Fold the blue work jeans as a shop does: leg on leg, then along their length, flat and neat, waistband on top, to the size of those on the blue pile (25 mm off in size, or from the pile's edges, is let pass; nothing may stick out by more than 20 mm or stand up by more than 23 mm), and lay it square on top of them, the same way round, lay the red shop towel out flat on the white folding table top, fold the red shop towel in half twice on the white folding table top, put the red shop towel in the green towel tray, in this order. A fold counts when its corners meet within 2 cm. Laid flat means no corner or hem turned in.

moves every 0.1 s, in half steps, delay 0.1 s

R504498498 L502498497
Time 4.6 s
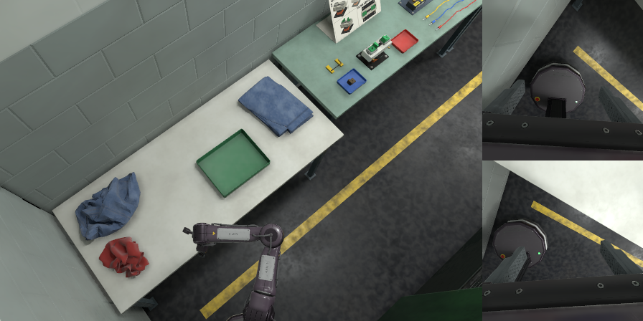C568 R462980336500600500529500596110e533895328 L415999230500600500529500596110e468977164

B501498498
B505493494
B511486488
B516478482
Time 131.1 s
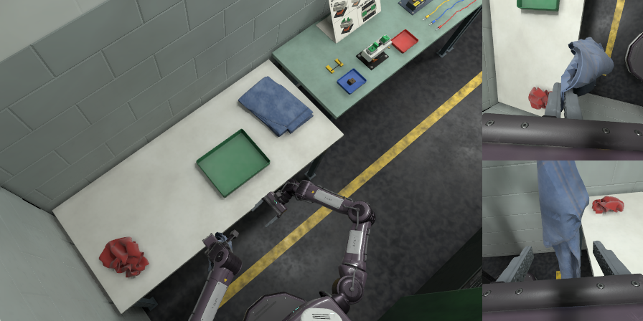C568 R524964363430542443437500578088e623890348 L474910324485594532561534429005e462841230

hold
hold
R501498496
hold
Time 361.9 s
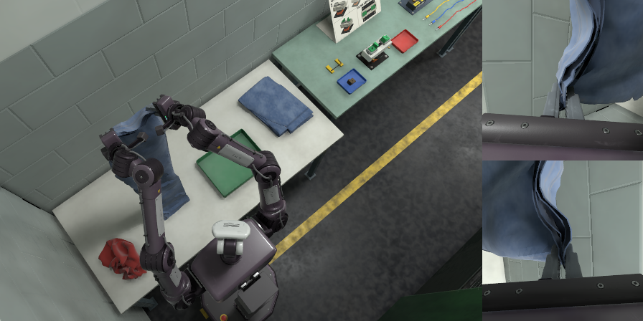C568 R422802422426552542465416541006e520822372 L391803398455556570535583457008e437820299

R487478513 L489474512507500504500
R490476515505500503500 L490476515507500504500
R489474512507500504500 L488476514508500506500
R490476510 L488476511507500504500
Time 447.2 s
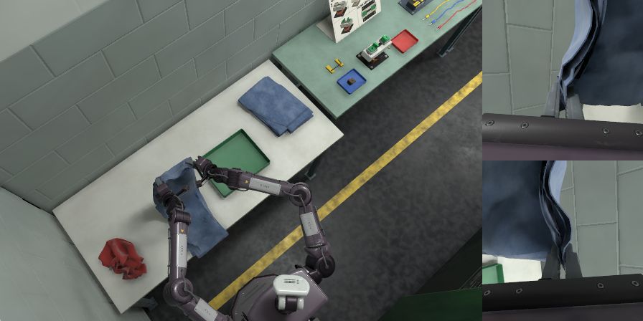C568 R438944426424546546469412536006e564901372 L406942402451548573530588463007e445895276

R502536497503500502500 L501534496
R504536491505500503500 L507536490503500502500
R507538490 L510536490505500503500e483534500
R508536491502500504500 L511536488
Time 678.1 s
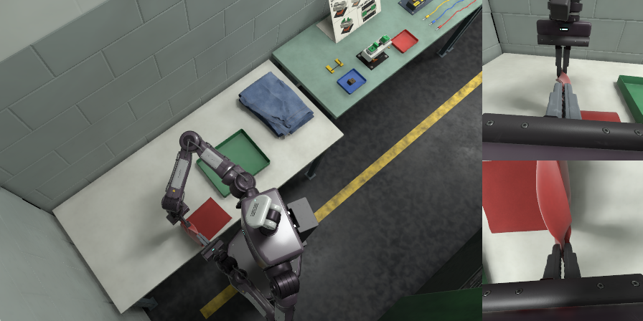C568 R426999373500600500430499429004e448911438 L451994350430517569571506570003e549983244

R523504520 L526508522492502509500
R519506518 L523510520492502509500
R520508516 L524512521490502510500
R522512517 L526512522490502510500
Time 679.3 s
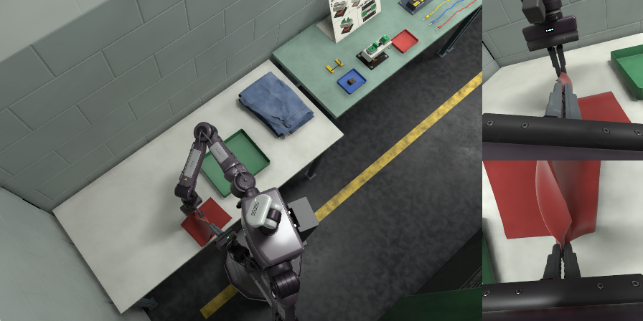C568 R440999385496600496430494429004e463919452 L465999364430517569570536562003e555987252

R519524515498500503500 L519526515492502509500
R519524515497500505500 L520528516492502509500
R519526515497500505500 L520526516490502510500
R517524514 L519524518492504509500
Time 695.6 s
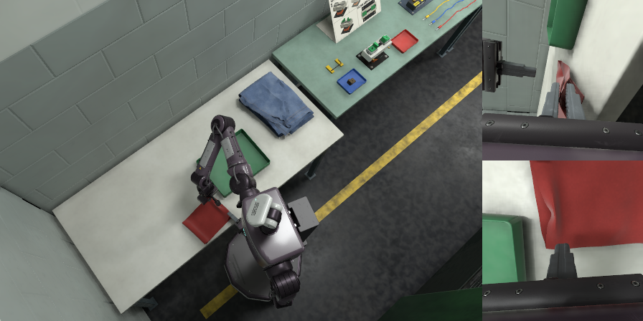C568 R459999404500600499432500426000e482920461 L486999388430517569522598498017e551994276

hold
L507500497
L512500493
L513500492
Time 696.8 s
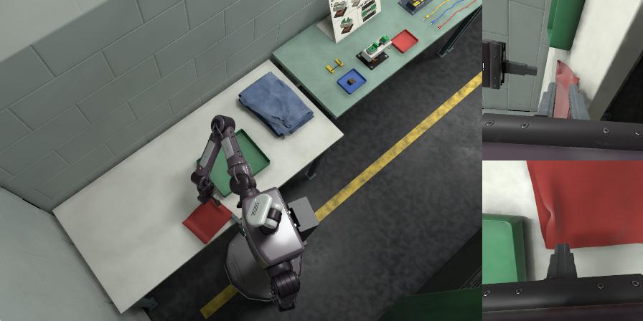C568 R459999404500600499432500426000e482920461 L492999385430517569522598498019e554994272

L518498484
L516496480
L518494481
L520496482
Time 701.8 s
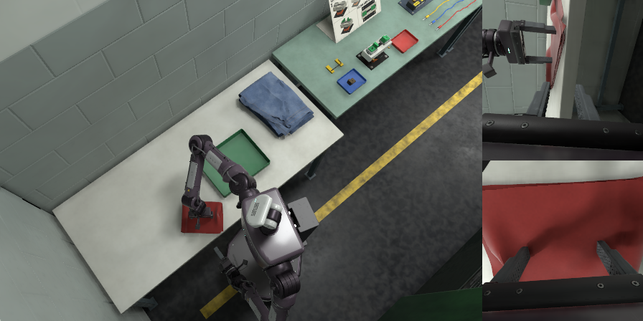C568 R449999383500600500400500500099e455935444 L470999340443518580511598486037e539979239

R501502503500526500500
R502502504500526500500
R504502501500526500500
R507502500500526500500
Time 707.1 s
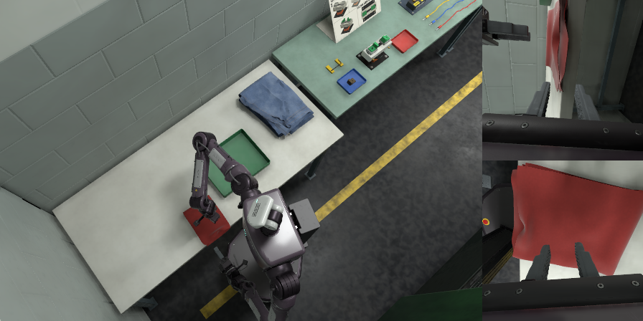C568 R462999379500600499421500561035e460933447 L469999340443518580510598486037e538979239

L497498498500498500500 B498504492
L497500498500496500500 B498504492
L498500496500496500500 B498504491
L496500495500496500500 B498505490
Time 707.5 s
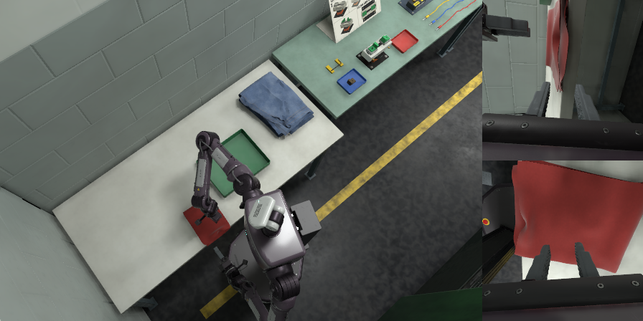C568 R465999379500600499423500563035e464933448 L469999340443518580510598486037e538980238

L493498496500496500500 B498505489
L495498497500496500500 B498505489
L493498496500494500500 B497506488
L493500496502494501500 B497506488
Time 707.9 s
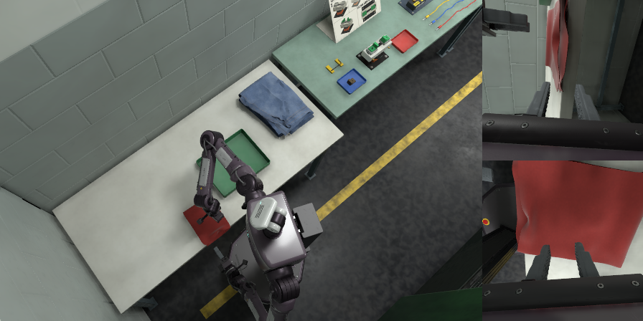C568 R468999380500600499425500566035e471933449 L469999340443518580511598485037e536980237

L493498496502496501500 B497506487
L493498496500496500500 B497506486
L491500496499494502500 B497507485
L491500496500492500500 B497507485
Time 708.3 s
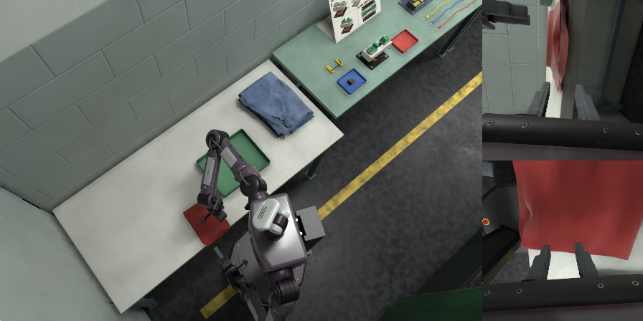C568 R471999381500600499428500569035e476933449 L469999340444517581510598486037e535981236

L490498493500494500500 B497508485
L492498494500494500500 B497508484
L490500493500492500500 B497508483
L490500493500492500500 B496508483
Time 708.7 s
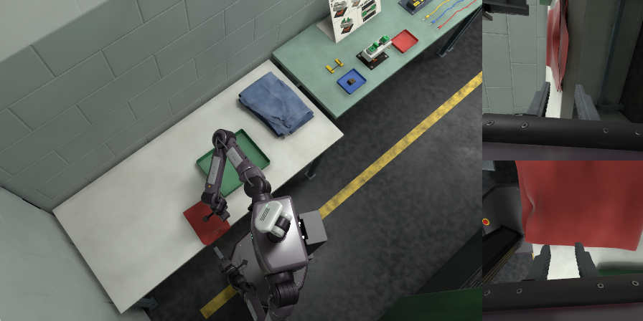C568 R476999382500600499431500573035e483933450 L469999340443518580510598486037e533981235

L490498493500494500500 B496509482
L490498493500494500500 B496509482
L488498492500492500500 B496509481
L488500492500492500500 B496509481
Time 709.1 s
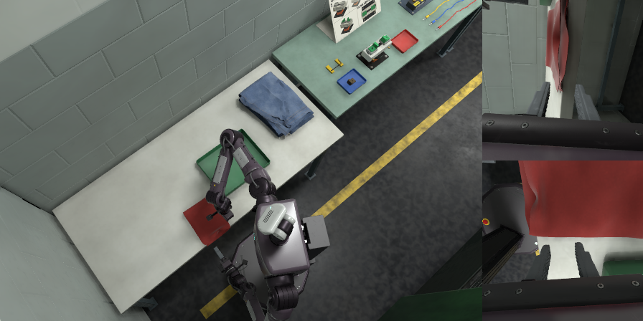C568 R481999383500600499435500576035e492933450 L469999340443518581510598486037e531982233

L487500494499492502500 B496509480
L487498494499492502500 B496509480
L487498494500492500500 B496510480
L488498492502492501500 B495510479
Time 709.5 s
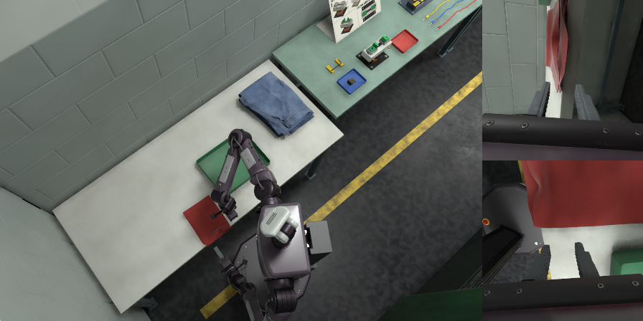C568 R487999383500600499440500580035e502933450 L469999340443518580510598485037e528983232

L487498491502490501500 B495510478
L488498492500490500500 B496511478
L486500493500492500500 B496511478
L484500492500492500500 B495511478
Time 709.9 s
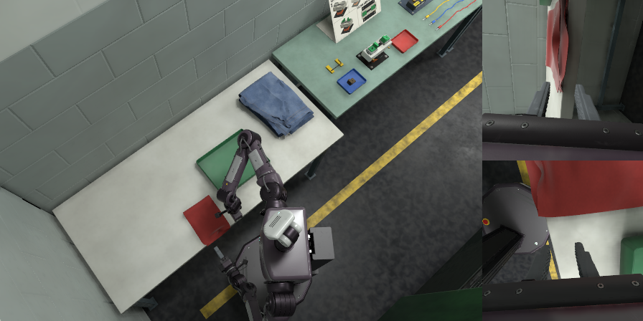C568 R493999383500600499446500584035e513933448 L469999340443518580510598485037e526984230

L486500493500490500500 B495511477
L488498492500490500500 B495511477
L487498491500490500500 B495511477
L484498492500490500500 B495511476
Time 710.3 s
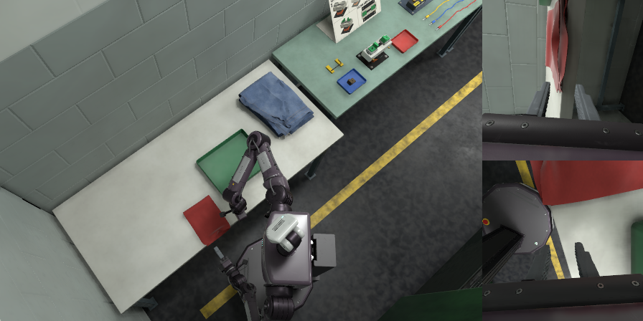C568 R500999383500600499452500588035e524933446 L469999340443518580510598485037e523985229

L484498492500492500500 B495511476
L484498492500492500500 B495512476
L485500490500490500500 B495512476
L485500490500490500500 B495512476
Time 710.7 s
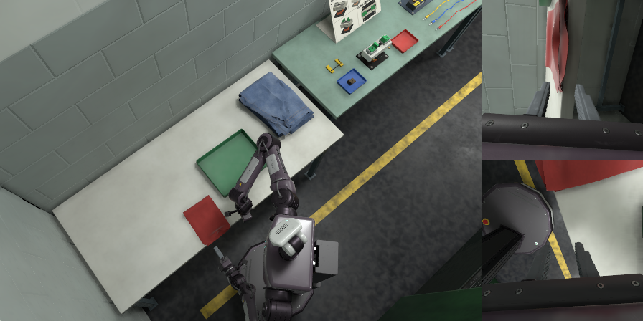C568 R508999382500600499459500591035e539933443 L469999340444518581510598485037e519986227

L484498492500490500500 B495512476
L484498492502490501500 B495511475
L485500490502490501500 B495511475
L484498492500490500500 B495512475
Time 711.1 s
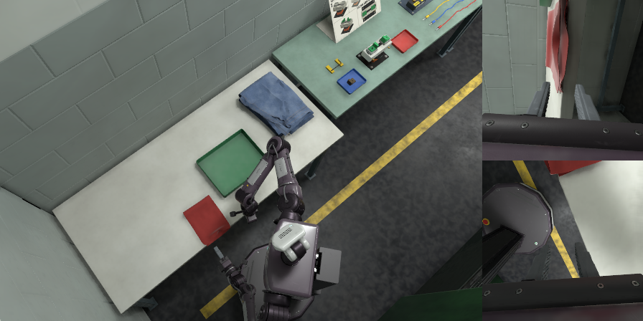C568 R514999380500600500466500594035e547933440 L469999340444517581510598486037e516987227

L484498492500490500500 B495512475
L485498490500490500500e500502507 B495512475
L485498490500490500500 B495512476
L482498490500490500500 B495512476
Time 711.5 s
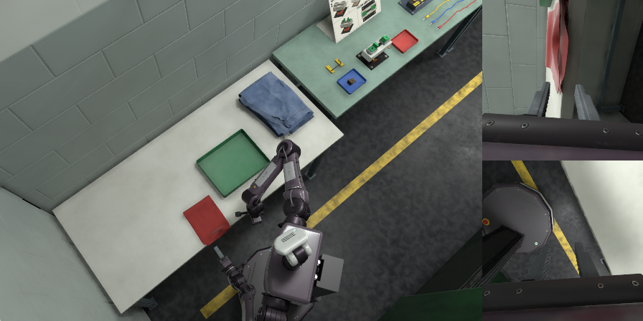C568 R521999378499600499473500596035e559933435 L469999341444518581510598485037e512987226

L482500490500490500500 B495512475
L484500492500490500500 B495512475
L484500492500490500500 B495512476
L484498492500490500500 B495511476
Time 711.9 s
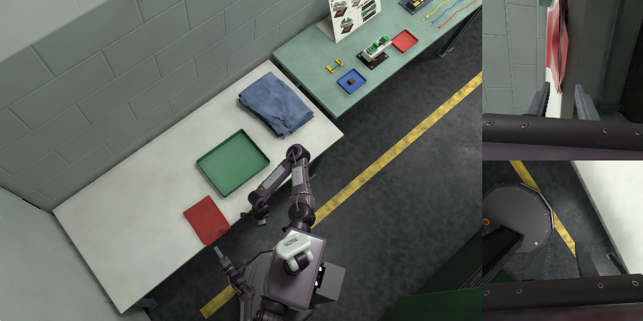C568 R527999376499600500481500598035e570933429 L469999341444518581510598485037e508988226

L485498490500490500500 B495511475
L485498490500490500500 B495512476
L484498492502490501500 B495512476
L484498492502490501500 B495511476
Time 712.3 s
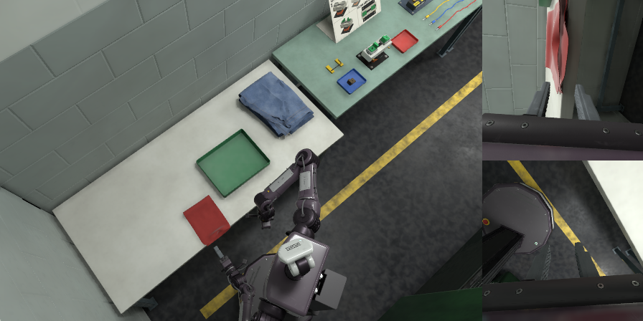C568 R534999373499600499488500599035e580933423 L469999341444518581510598485037e505989225

L484500492500490500500 B495511476
L484500492500490500500 B495511477
L485498490500492500500 B495511477
L485498490500492500500 B495511478
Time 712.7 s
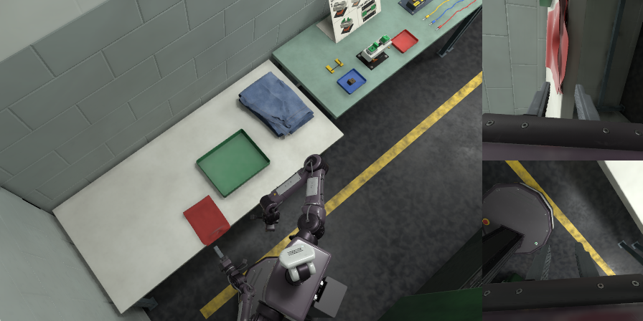C568 R540999369499600500495500600035e590933416 L469999341444517581510598486037e502990226

L485498490500490500500 B495511478
L487500491500490500500 B496511478
L486498493500492500500 B496510478
L483498493500492500500 B495510479
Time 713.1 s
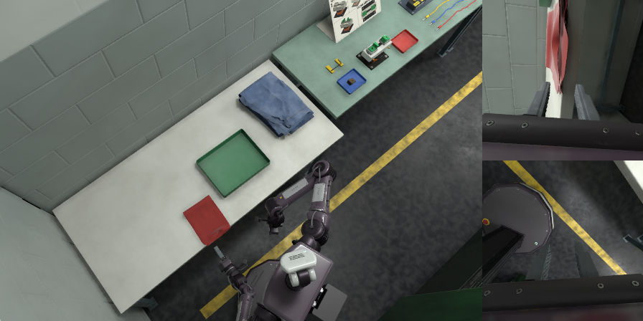C568 R545999366499600500502500600035e598933409 L470999341444518581510598485037e499990226

L486498493500492500500 B495510479
L490500490500492500500 B496510479
L487500491500492500500 B496510480
L486500493500492500500 B496509481
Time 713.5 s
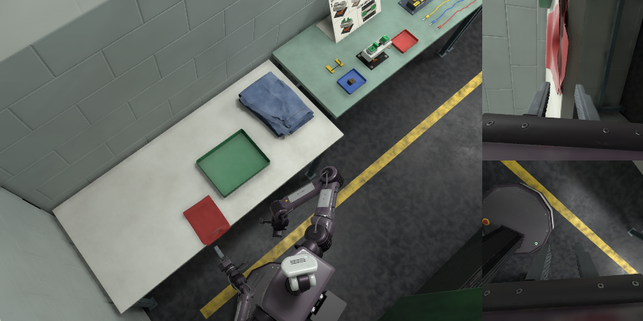C568 R551999361499600500510500600035e608933399 L470999341444518581510598485037e495991226

L486498493500492500500 B496509481
L488498492500492500500 B496509481
L488498492502492501500 B496509482
L488498492502494501500 B496508482
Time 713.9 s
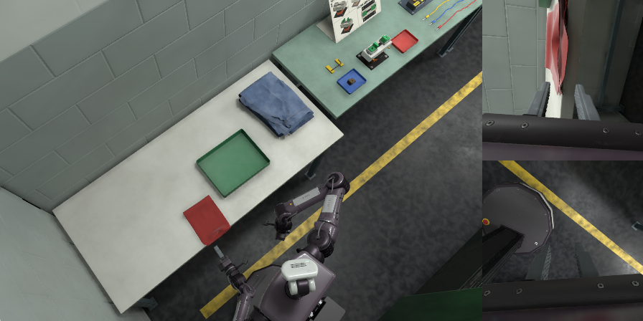C568 R554999358499600500515500599035e612933394 L470999341444518581510598485037e493991226

L487498494500494500500 B497508483
L487498494500492500500 B497508484
L489500495500494500500 B497508484
L490500493500494500500 B496507484
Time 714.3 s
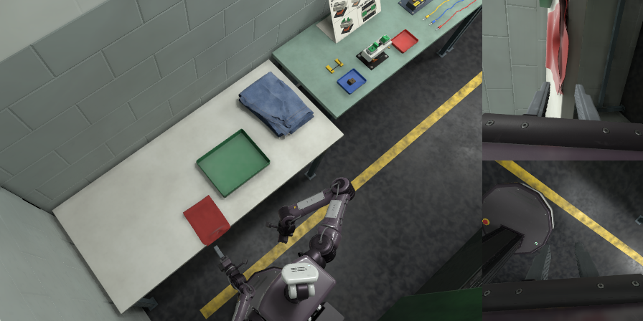C568 R558999355499600500521500598035e619933386 L470999341445518581510598485037e491992227

L490498493500494500500 B497507485
L493498493500494500500 B497507486
L490498493500494500500 B497507486
L489500495500494500500 B497506487
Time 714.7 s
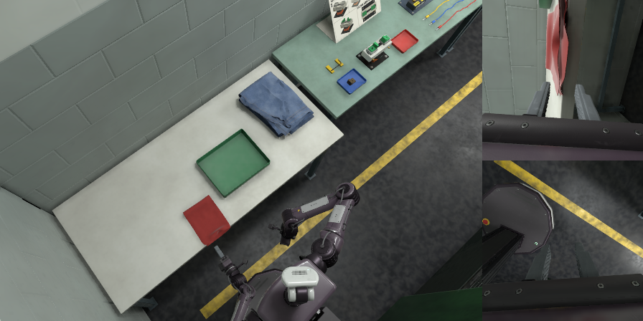C568 R561999351499600500525500597035e623933380 L470999341444518581510598485037e489992227

L490498493 B498506488
L492498494500496500500 B498505489
L492500494501496498500 B497505489
L495500494501496498500 B497505489
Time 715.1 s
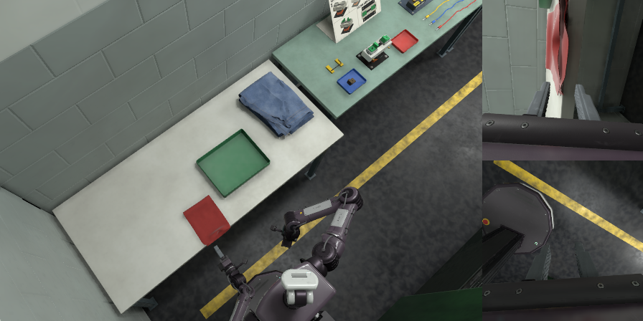C568 R563999349499600500529500596035e626933375 L470999342445518581510598485037e487992228

L495498494500496500500 B498505490
L493498496500496500500 B498504491
L492500497500496500500 B498504492
L495500497 B499504493
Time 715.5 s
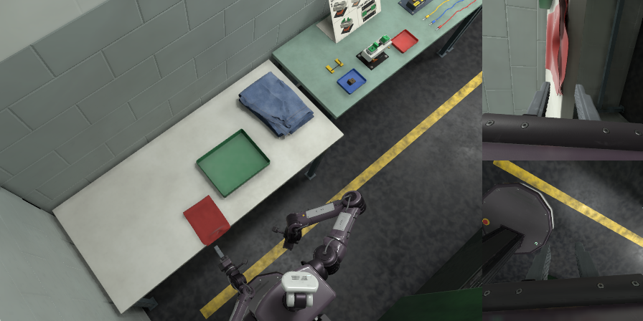C568 R565999347499600500531500595035e628933372 L470999341445518581510598485037e486992228

L496498495502498501500 B499503493
L493498496502496501500 B499503494
B499503495
L498498496 B499502495
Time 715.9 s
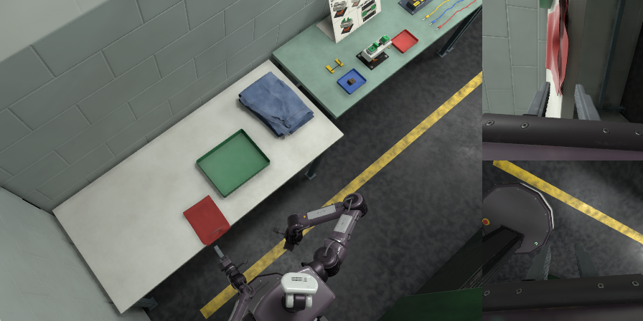C568 R566999345499600500533500594035e630933369 L470999342445517581510599486037e486993229

L496500495500498500500 B499501496
B499501497
B499501498
B500501498
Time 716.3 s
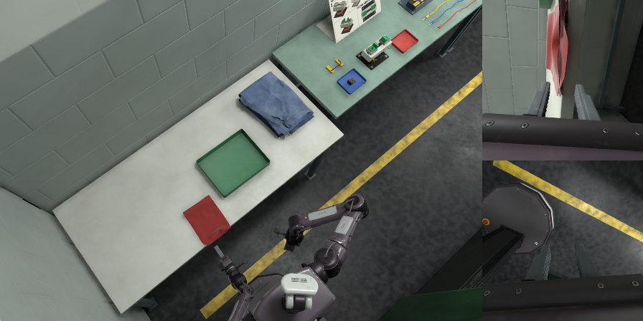C568 R567999345499600500534500594035e631933367 L470999342445517581509598486037e486993229

L499498497
hold
hold
L499498497
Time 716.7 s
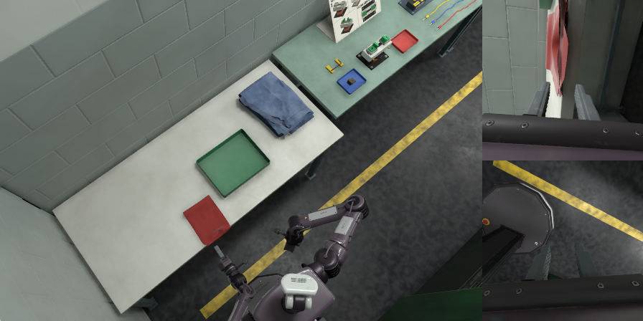C568 R567999344499600500534500594035e631933367 L470999342445517582510598485037e485993229

hold
hold
R486504495499490512505
R472508495500480522500
R470508494499476526500
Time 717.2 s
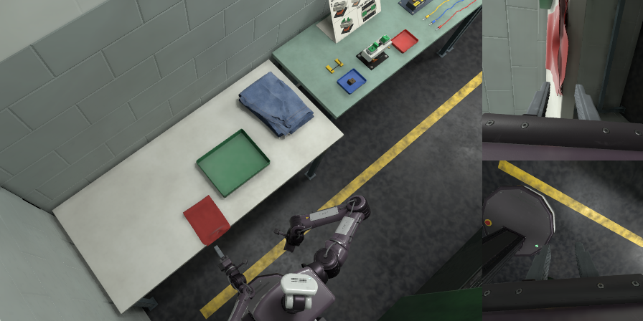C568 R564999344491600499527503596035e634932365 L470999342445517582510598486037e485993229

R470508494501476527500
R469508496501476527500
R469508496501476527500
R469506496501476527500
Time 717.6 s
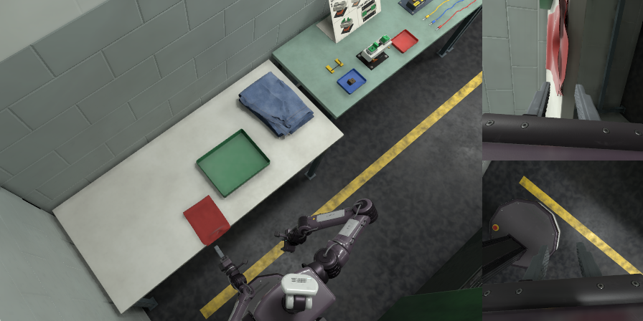C568 R558999344474597496510507599040e639930362 L470999342445517582509598486037e485993229

R467506495500476529500
R470506491498476528503
R470506491499476526500
R470504494501476527500
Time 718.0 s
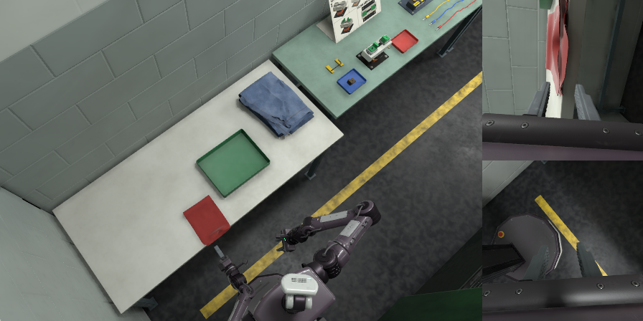C568 R550999343454588488487507599040e641930360 L470999342445517582509598486037e485993229

R471504493501476527500
R471504490499476526503
R470506491499476526494
R468506493499476526500
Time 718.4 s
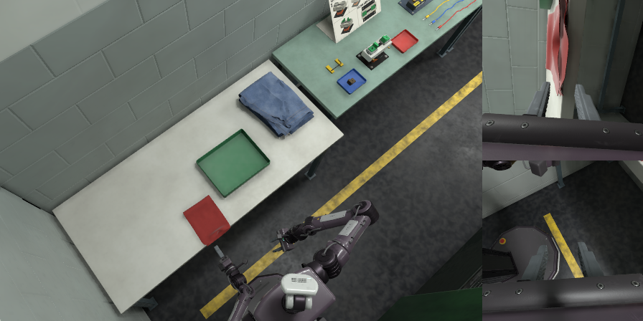C568 R544999341442579479470503595043e640932360 L470999342445517582509598486037e485993229

R469506496502478526500
R466506504512490525500
R464506510522502525500
R465504512525506524500
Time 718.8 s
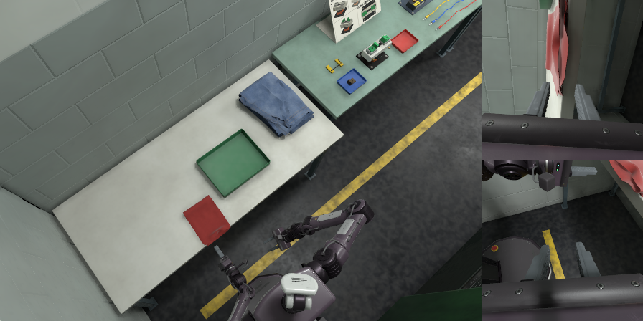C568 R535999342429566478460487591037e636938362 L470999342445517582510598485037e485993229

R465502512526506525500
R465504515528506524500e477532506
R466506518526508522500
R463504519525508524500
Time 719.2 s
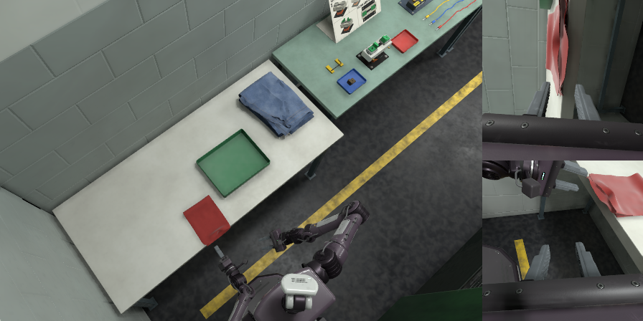C568 R529999346418557492467465588037e633942363 L470999342445517582510598486037e485993229

R465502515526506525500
R467502514528506524500
R468504512528508524500
R466502511526508525500
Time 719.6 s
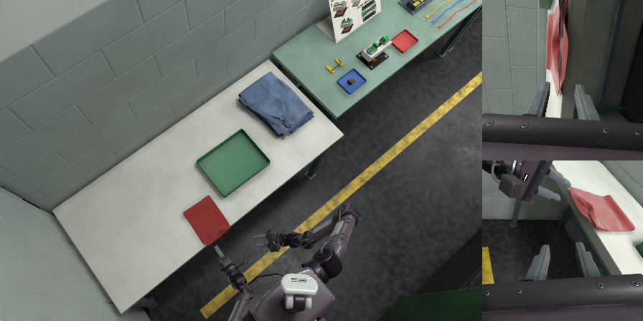C568 R521999350409541505480443580037e627952362 L470999342445517582510598486037e485993229

R466500511525506524500
R467500514526506522500
R467502514527508521506 L498498499500500500504
R467502514526512508500 L497498501
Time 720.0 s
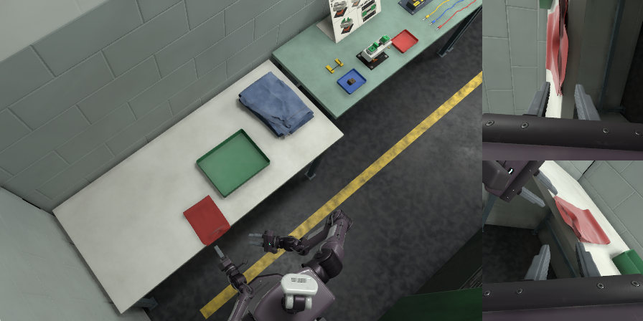C568 R512999353403519518497424565037e618968356 L470999342445517582510598485037e485993229

R469504513522516493500 L493500503
R470506516521518487497e470518494 L493500503
R471508514521518487500 L494500501
R469506513522518489500 L493500503500498500500
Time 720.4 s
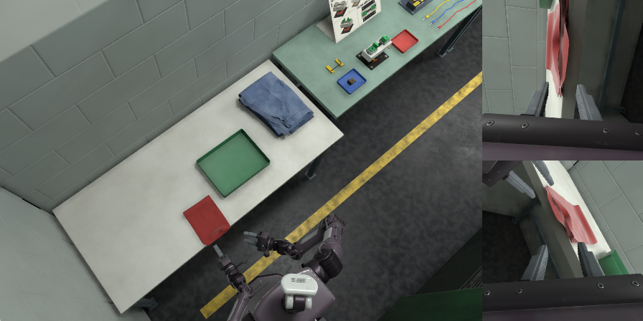C568 R506999357407520531499416554043e613971355 L469999343445517582509598485041e485993229

R471506511523518487507 L492500502
R471506511521520487500 L492498502
R471506514521520487500 L492498504
R471504511521518487500 L492500504
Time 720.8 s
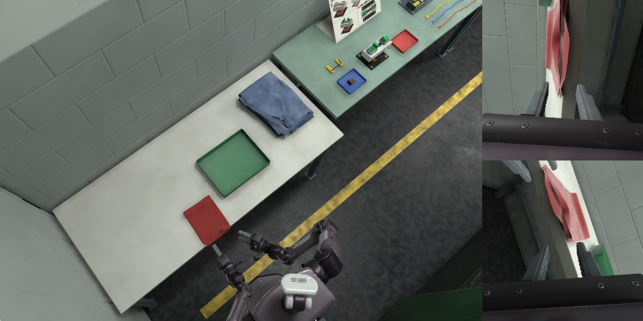C568 R500999360415522547498408539040e606977351 L467999343444518581510598485041e485993230

R472504513521518487500 L495500504
R473504511523518487500 L495498504500498500500
R473502511523518487500 L495498504
R474502514522518489500 L495500504
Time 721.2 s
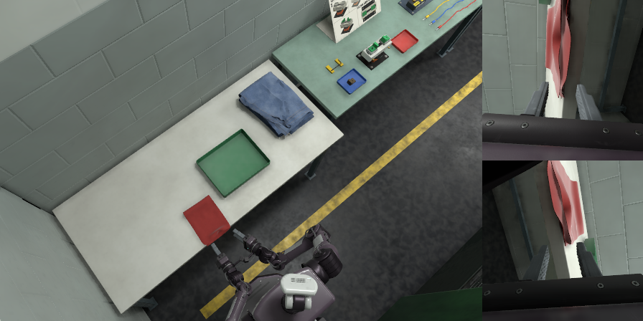C568 R493999363424521562493403523040e597983345 L465999345443518581510598485041e485993231

R477504513520518489500 L495500504
R487502505512512493500 L498500503
R496498499504504498500
R503498499
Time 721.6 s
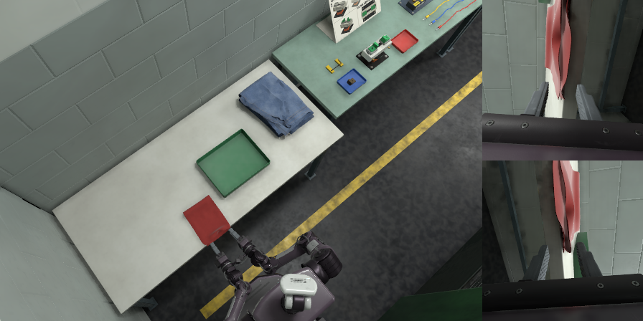C568 R489999365433517572488402513040e587988337 L464999346443518581510598485041e485993233

hold
hold
hold
R492498504 L493498503
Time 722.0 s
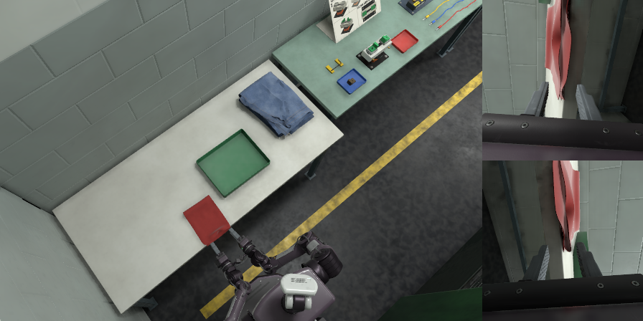C568 R489999365433517572488402513040e587988337 L465999346443518581510598485041e485993233

R485498512e486496507 L486498507
R484498513 L482498509
R485498512 L483498508
R490494508 L488496507
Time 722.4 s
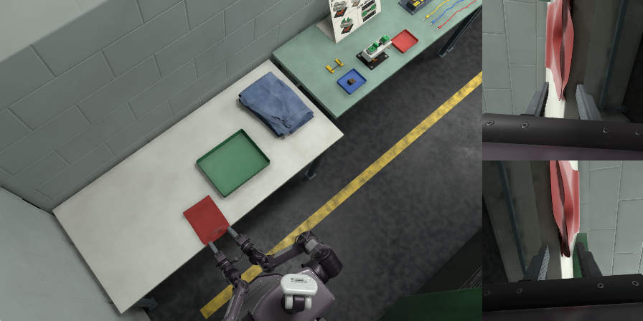C568 R485999368433518572488402513040e584987338 L461999348443518581510598485041e483993234

R495492504500500500492 L495492504500500500492
R499492502 L499490502
R501490498 L501492498
R501490498 L501492498
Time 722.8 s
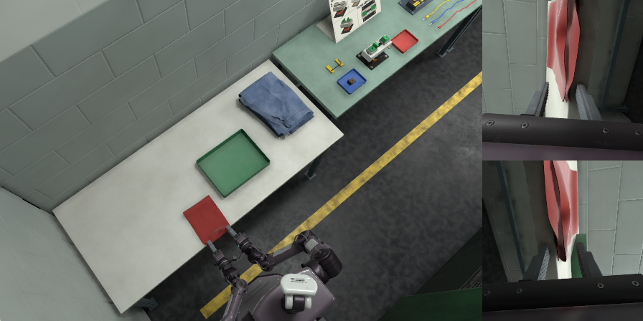C568 R485999369433518572488402513039e584987339 L460999348444518581510598485035e483992234

R500490500500500500491 L501490498501500498492
R500492500 L499490497
R500492500502500501500 L501492498
R500494500 L503494499
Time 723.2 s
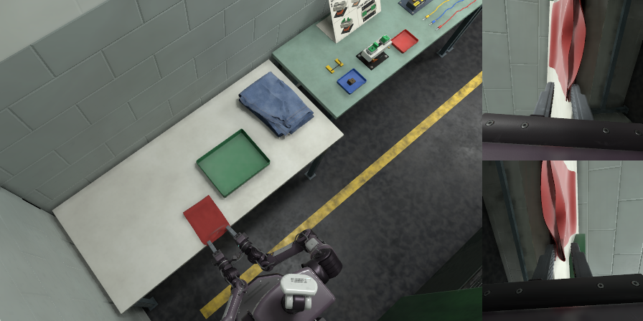C568 R485999369433518572488402513024e585986340 L460999348443518581510598486025e482992233

R501492498500500500494 L503494499499500502494
R500490500 L500492500498500499500
R499490502498500499500 L497492501
R498492503 L496494502498500499500
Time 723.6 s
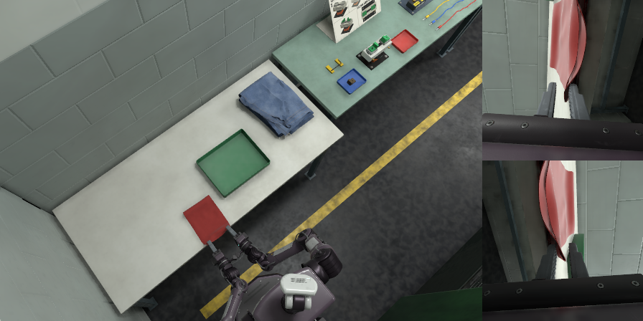C568 R484999369433518572488402513018e586986340 L460999349444519580511598485019e481992232

R497496505498500499500 L498498503
R496498507 L497498505498500499500
R496498507498500499500 L496498507
R497500505 L496498507
